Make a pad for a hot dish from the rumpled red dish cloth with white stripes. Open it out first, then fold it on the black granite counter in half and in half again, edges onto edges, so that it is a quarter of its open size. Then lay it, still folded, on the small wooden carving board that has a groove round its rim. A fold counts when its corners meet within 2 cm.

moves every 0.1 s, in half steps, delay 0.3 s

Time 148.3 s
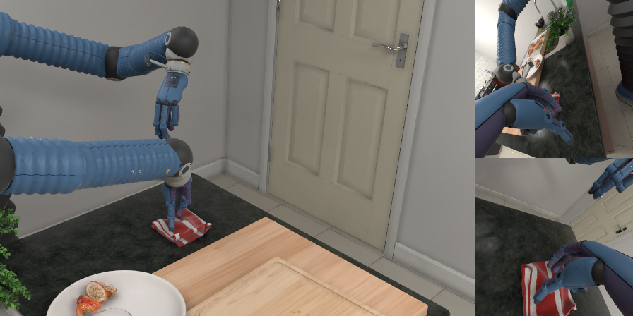C526 R469711589499600496507504600050t515510644i524575642m506575642r491532571e401616476 L460673642501600503519497598042t514487644i524430643m506430642r491468571e405664756

Rt499497500
hold
Ri500501501m500501501
hold
Rt500499500i500500501m500500501
Rt500503500i500496500m500496500
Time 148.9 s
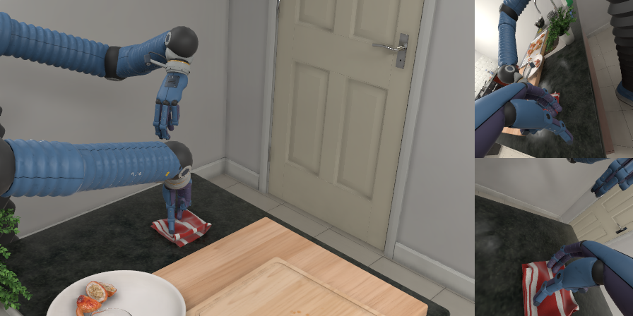C526 R469711589500600497507503600053t514507644i524574642m506574642r491532571e401617475 L460673642501600503519497598042t514487644i524430643m506430642r491468571e405664756

Rt500504500i500495500m500495500
Ri500494500m500495500
Rt500505500i500495500m500495500
Rt500505500i500495500m500495500
Rt500505500i500495500m500495500
Rt500505500i500495500m500496500
Rt500505500i500495500m500496500
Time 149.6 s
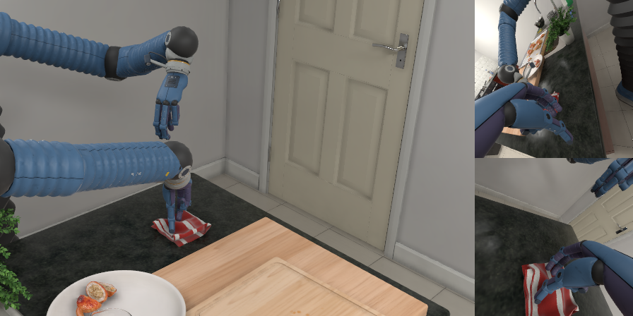C526 R468711589500600497507504600038t515513644i524566642m506566642r491532571e401617475 L460672642501600503519497598042t514487644i524430643m506430642r491468571e405664756

Rt500505500i500495500m500496500
Rt500505500i500495500m500496500
Rt500505500i500495500m500496500
Rt500505500i500495500m500496500
Rt500505500i500495500m500496500
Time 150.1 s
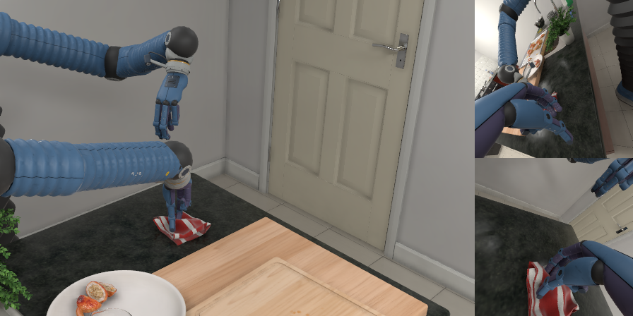C526 R468711589500600496507504600026t514519644i524559642m506560642r491532571e401616476 L460672642501600503519497598042t514487644i524430643m506430642r491468571e405664756

Rt500505500i500495500m500496500
Rt501505500i500495500m500496500
Rt501505500i500495500m500496500
Rt501505500i500494500m500496500
Rt500505500i500494500m500495500
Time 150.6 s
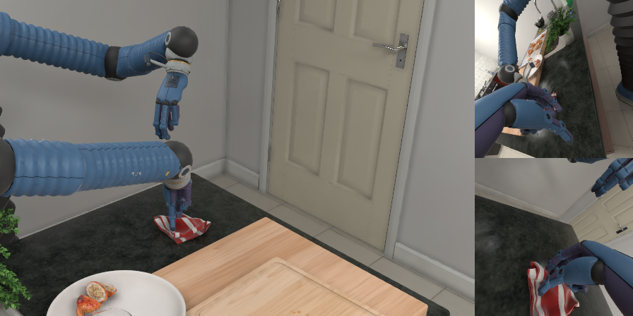C526 R468711589500600496507504600013t514524644i524551642m506554642r491532571e401616476 L460672642501600503519497598042t514487644i524430643m506430642r491468571e405664756

Ri500494499m500495500
Rt501500500i499494499m500495500
Rt501500500i499498499m500494500
Rm500494499
Ri499497499m500499499
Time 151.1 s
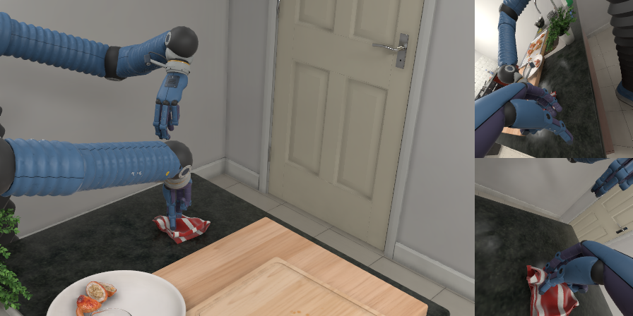C526 R468711589500600496507504600007t514525644i525545643m506549643r491532571e401616476 L460672642501600503519497598042t514487644i524430643m506430642r491468571e405664756

Rt501509500i498493498m500497497r500500498
Rt501517500i497491496m499493496r500500496
Rt501521499i496490495m499491495
Rt502521499i496490495r500500496
Rt502521499r500501496
hold
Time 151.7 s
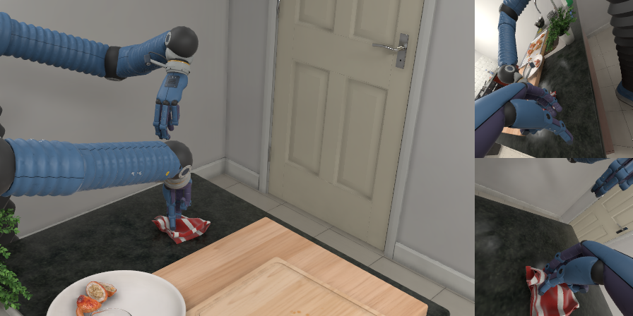C526 R468711589500600496507504600005t514524644i524544643m506545642r491532569e401616476 L460672642501600503519497598042t514487644i524430643m506430642r491468571e405664756

Rr500501497
Rr500501497
Rr500501497
Rr500501497
Rr500501497
